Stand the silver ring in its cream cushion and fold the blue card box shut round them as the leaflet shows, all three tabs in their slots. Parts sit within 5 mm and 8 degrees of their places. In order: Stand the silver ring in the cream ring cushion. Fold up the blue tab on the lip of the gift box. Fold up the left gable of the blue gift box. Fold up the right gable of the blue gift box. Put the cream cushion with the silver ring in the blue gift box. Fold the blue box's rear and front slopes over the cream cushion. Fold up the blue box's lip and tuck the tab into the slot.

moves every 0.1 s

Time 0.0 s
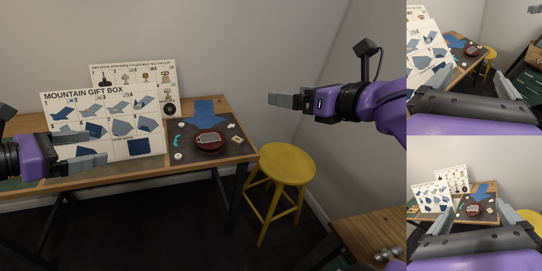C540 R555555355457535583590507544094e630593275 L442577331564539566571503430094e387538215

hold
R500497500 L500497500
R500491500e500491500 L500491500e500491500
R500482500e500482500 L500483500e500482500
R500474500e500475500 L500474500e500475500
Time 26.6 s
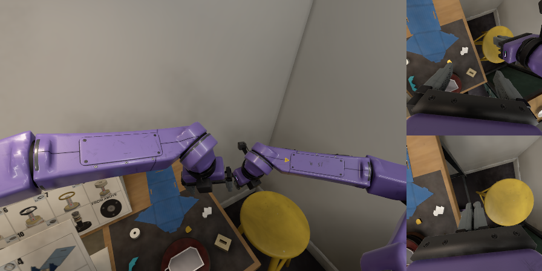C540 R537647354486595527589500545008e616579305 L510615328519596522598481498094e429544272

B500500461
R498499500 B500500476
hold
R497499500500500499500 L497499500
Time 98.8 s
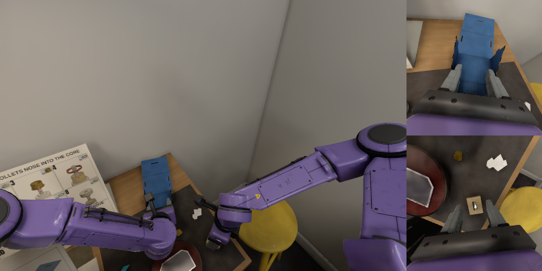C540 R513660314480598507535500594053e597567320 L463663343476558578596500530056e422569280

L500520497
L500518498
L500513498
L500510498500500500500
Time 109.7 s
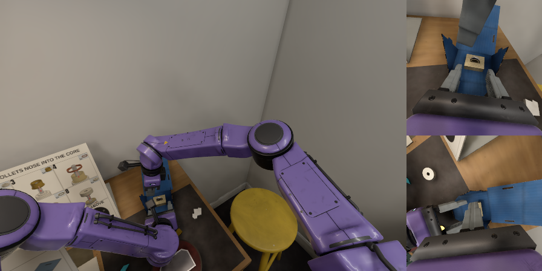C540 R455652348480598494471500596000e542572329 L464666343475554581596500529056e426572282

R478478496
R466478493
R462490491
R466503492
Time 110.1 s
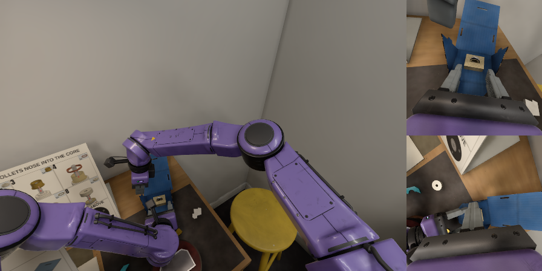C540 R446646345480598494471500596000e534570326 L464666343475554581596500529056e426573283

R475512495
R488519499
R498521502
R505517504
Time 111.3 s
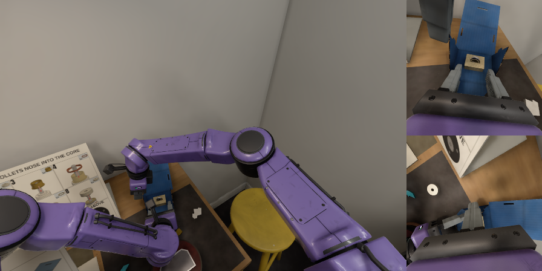C540 R445653345480598494471500596000e532575326 L464666343475554581596500530056e426572282

R493490500
R493482500
R496478501
R498483502
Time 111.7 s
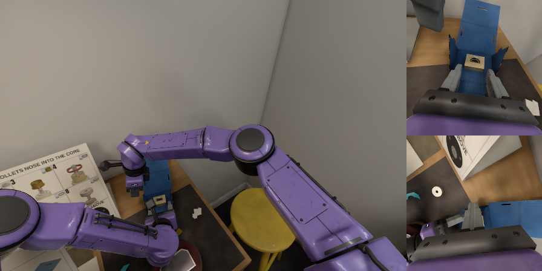C540 R443647344480598494471500596000e531572325 L464666343475554581596500530056e426572282

R499492502e499490498
Re497496499
hold
hold
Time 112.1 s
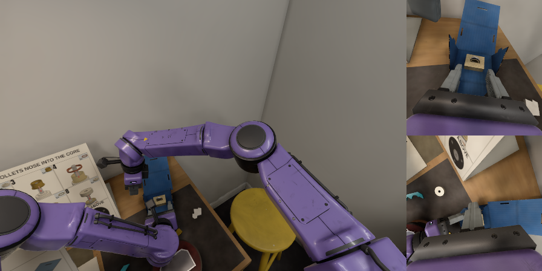C540 R443645344480598494471500596000e531570325 L464666343475554581596500529056e426573282

R511502518499504505500
R523502534499507511500
R533504548499509516500
R537506551499510518500
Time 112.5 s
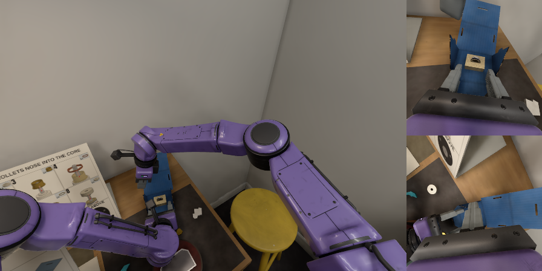C540 R449645353470595495477498597000e542572329 L464666343475554581596500529056e426573283

R537507552499510518500
R536507552499510517500
R536507553499510517500
R537508553499510517500
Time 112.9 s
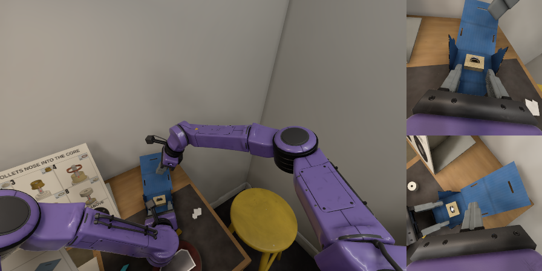C540 R462647371449586499490495599000e560579332 L464666343475554581596500529056e426573282

R538508553499510518500
R535509553500511519500
R524515549500512521500
R510524543499513522500
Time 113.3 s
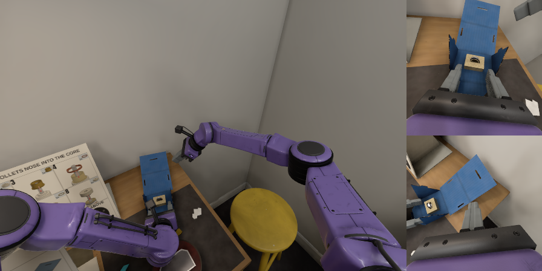C540 R473650389431572506504496600000e570590330 L464666343475554581596500529056e425573282

R493532530499513522500
R481535519499512520500
R482527509500508513500
R489515504
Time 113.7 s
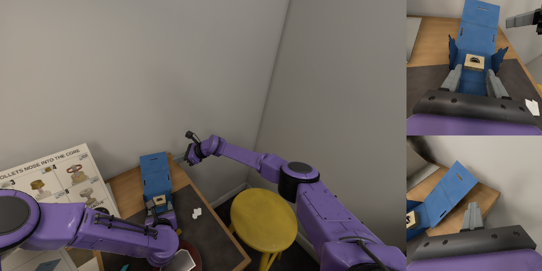C540 R471659397418556515517500599000e566605327 L464666343475554581596500529056e425573282

R495505502500502502500
hold
hold
hold
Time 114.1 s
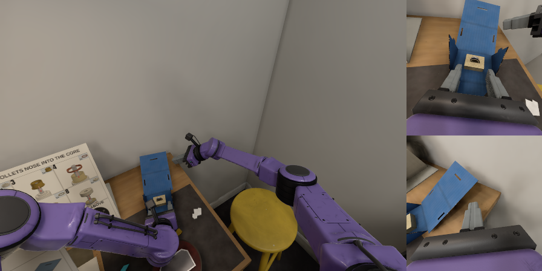C540 R470661397417553517520500598000e566606327 L464666343475554581596500529056e426573282

hold
R488507501
R478511501500499500500
R470512500
R471508500500497500500
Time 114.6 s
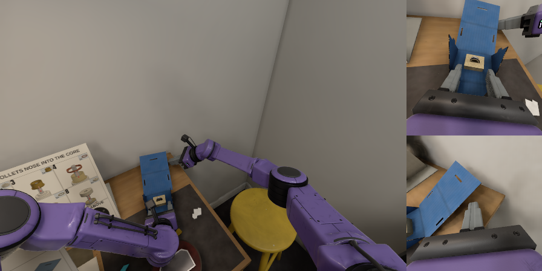C540 R464663397417553516519500598000e559608326 L464666343475554581596500529056e425573282

R480493497500494500500
R490476494500489500514
R498462489500484500510
R502456484499481500525
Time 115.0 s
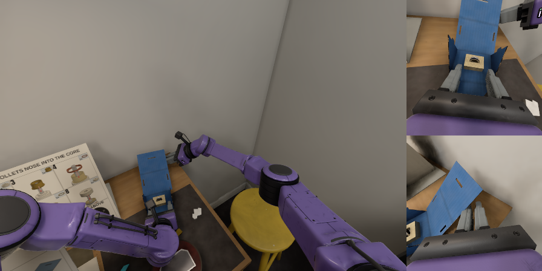C540 R459657394415553507508500600010e554605327 L464666343475554581596500530056e425573282

R503455477499480500500
R505457471499479500520
R506462464500479500500
R507468459500480500508
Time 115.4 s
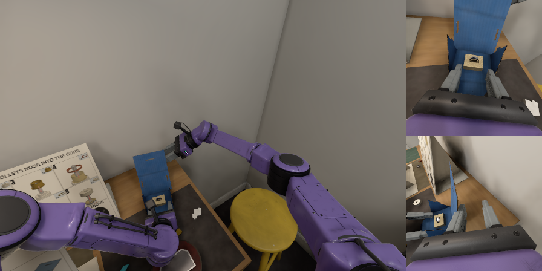C540 R461641384416553486483500599038e560597329 L464666343475554581596500529056e426573282

R509479456499486500500
R511488454e543490497
R512498455499497499500e544494494
R511503458e538496493
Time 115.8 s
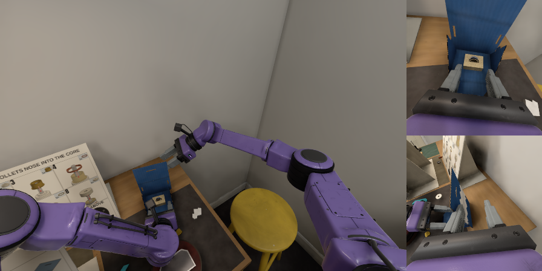C540 R465636368419553476472499596046e573594329 L464666343475554581596500530056e425572282

R509506464499499498500
R506509469499499497500
R502510473500499494500
R498511475501500491500
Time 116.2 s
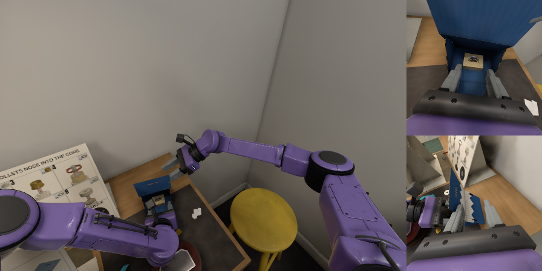C540 R469638357420555477471499596046e582593327 L464666343475554581596500529056e425572282

R490513476501500489500
R482516477501500488500
R479514484502500489500
R483514488502500491500 L497509500
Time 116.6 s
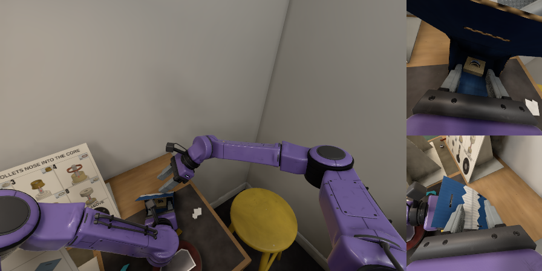C540 R465642350428566478471500596046e580589329 L464666343475554581596499529056e426573283

R490510493 L498503499
L499495496497501499500
L502484483
R499502500500501499500 L506473468497501499489
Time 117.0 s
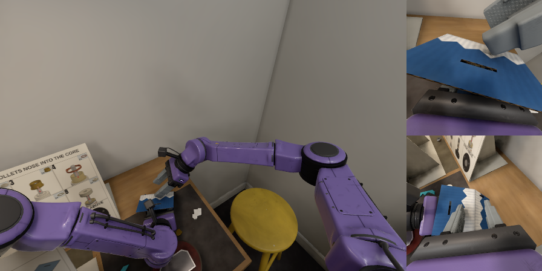C540 R463644346431569479471500596047e577588328 L464664340476556580596500529056e424570280

R499505497 L510473452491500498500
R500509496 L511480447484500496474
R499514497 L509492457476500493500
R498516499 L507503472471500492484
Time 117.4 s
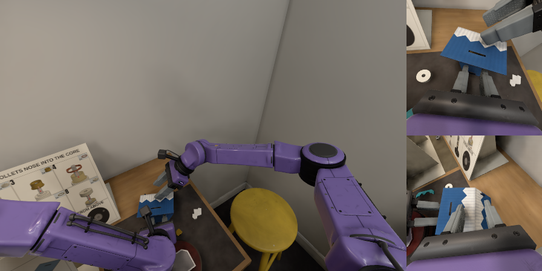C540 R462646346431569479472500596046e576589329 L467657324479569570596500528028e418561277

R498516501 L505511488468500491500
R498515503 L504515497467500490488
R498515505 L503516502466500490500
R498514506 L502516505466500490500
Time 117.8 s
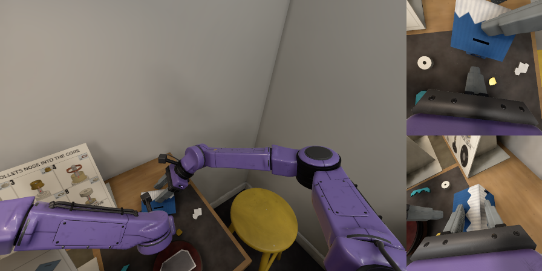C540 R462651347431569479471500596047e575591328 L469661321488592538596501529000e410565274

R498515507 L500517509468500490500
R498515506 L498517511471500490500
R498514505 L498517509480500493500
R499512503 L499515505489500496500
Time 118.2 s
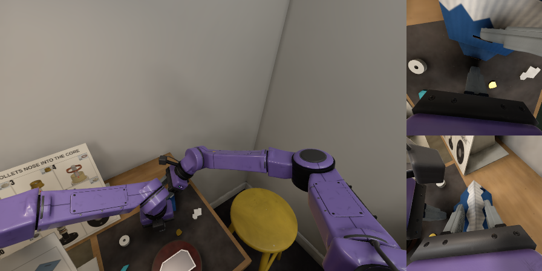C540 R461656349431569480472500596047e573594328 L468667324499600503596500529000e411573276

hold
R500505499 L500504500
hold
L500502500
hold
L499502500500501500500
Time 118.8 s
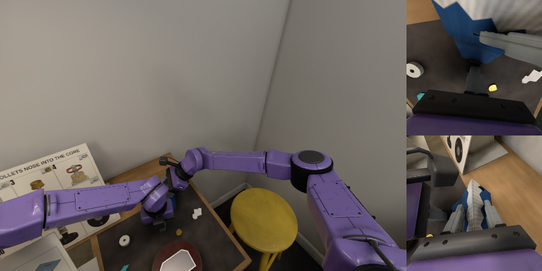C540 R461657350431569480472499596047e573595328 L468669325500600500596500529000e412575276

L497500502500505500500
L493499504500510500500
L492499507500509500500
R500504499 L494500509
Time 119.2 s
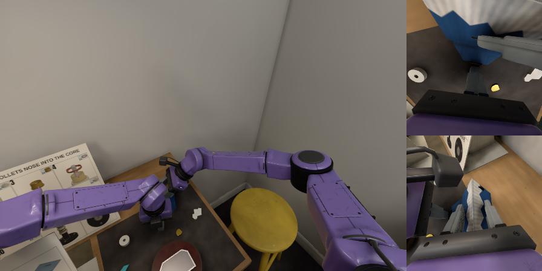C540 R461657350431569480472500596047e573595328 L467669325500600500598500521000e411575276

L497501511500502500500
L498501511
hold
R500504498499499499500 L499500507
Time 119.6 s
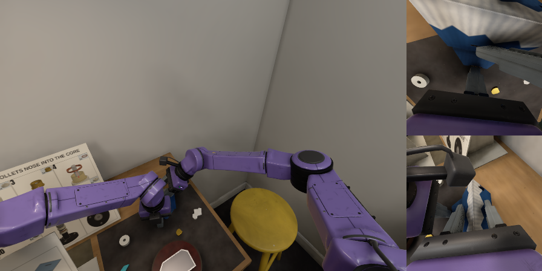C540 R461657350430569480472499596048e573595329 L466669328500600499598500519000e413576277

L499497506
L499495505
L499495505
hold
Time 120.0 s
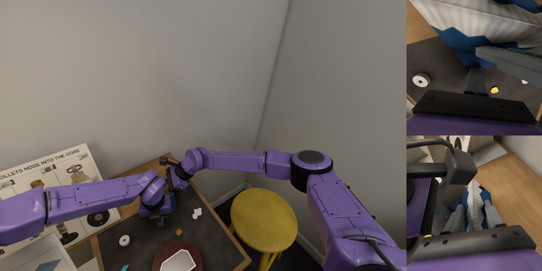C540 R461657350431569481472498596048e573595329 L466668328500600499598500519000e413575277

hold
hold
hold
L499498505507500501500
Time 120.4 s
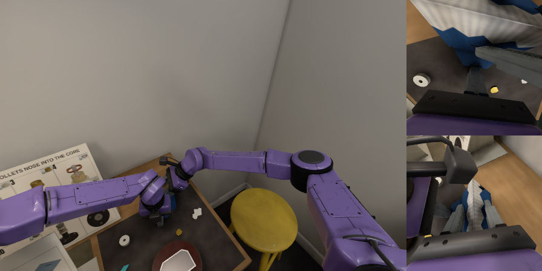C540 R461657350431569481472498596048e573595329 L466668328500600499598500519000e413575277

L499496506513500502500
L498495507522500504500
L497495508530500506500
L497496510535500506500
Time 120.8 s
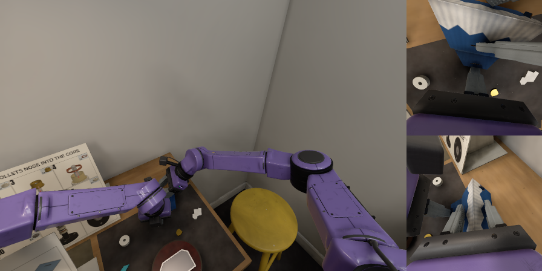C540 R461657350431569480471498596048e573595328 L466667330495598521598501519000e410571275

L499497511535500506500
L500497513528500504500
L500497515519500502500
L499498514510501501500
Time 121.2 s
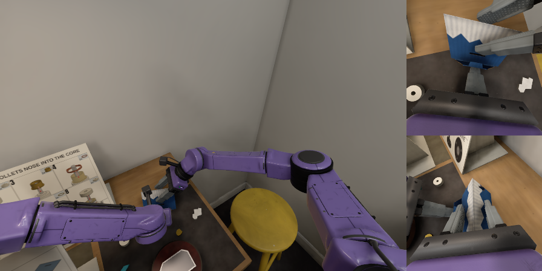C540 R461657350431569480471499596048e573595328 L465665334490584553598500519000e411569275

L498501512
L497502509
L498502508501500500500
L498502507
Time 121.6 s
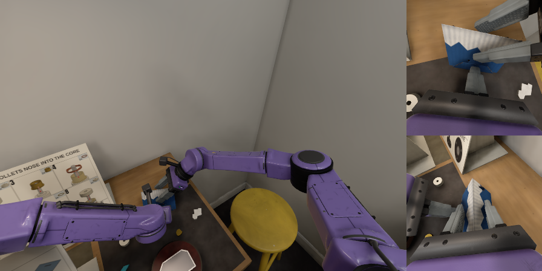C540 R461657350431569480471499596047e573595328 L464666338490582556598500518000e411570275

L498502507
hold
hold
L499500504
hold
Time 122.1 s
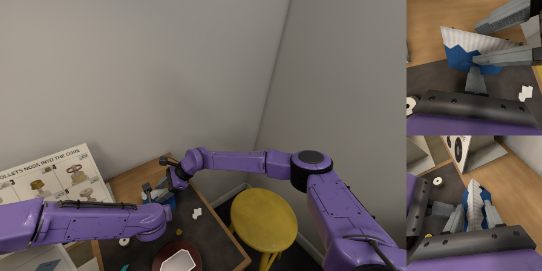C540 R461657350431569480471499596048e573595329 L464666339490582556598500519000e411570276

hold
R500504494 L499500500
R500504491 L499500497
R500504488 L499501494
R500504487 L499501493
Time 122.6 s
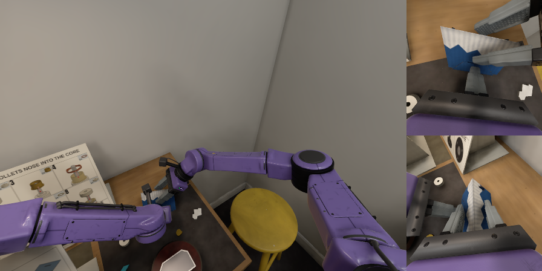C540 R461657348430569480472498596048e573594328 L464666337490582556598500519000e411570275

hold
L499501499
hold
hold
L499498494
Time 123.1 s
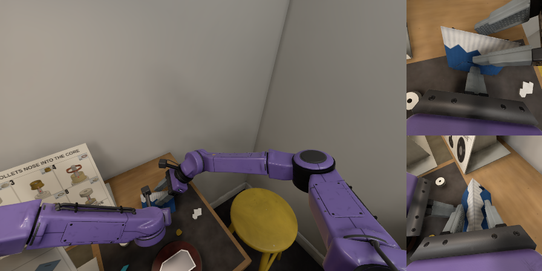C540 R461657347430569481472498596048e574594328 L464666336490582557598500519000e410570275

L500494488499500500517
L500484481496500499500
L498473479492500499528
L496463478488500498500
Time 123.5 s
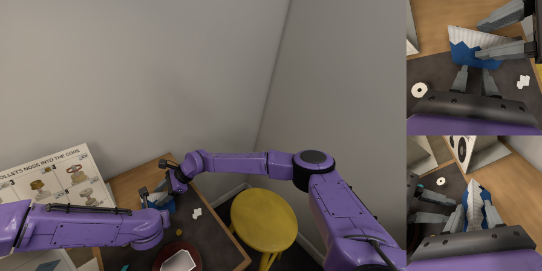C540 R461657347431569480471499596048e574594328 L464663332490583555598499519032e408565272

L495460479486501498500
L497470486489501498500
L498485493
hold
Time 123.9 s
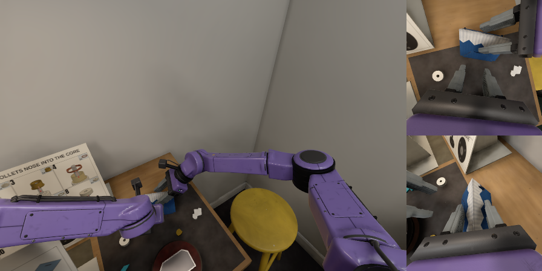C540 R461657347431569480471499596048e574594328 L463650325493590543598500518040e404558267

L500499500
hold
R500502498499500499508 L500499500499500500505
R502492500499504499500 L500493497498500500500
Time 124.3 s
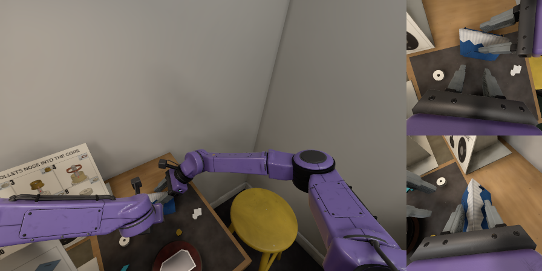C540 R461657346431569480471499596053e574594328 L463650325493591542598500518040e404557267

R504480503499508499508 L501487495497500500510
R512464506500509497500 L502481492496500499500
R521457506501509493500 L502480491496500499500
R531458506500514488500 L502486494
